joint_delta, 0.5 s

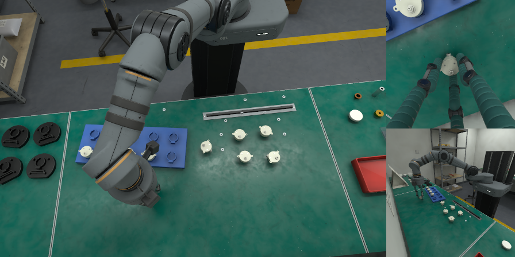R joints 33 -6 56 58 -22 78 -60, 626 -306 845, 0 0 -100, -20 98 0, 33. Torso joints 696. Base. Camera 754 -163 1528, -42 0 -91, 10 99 -4

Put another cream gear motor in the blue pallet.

R518461315766531401499494
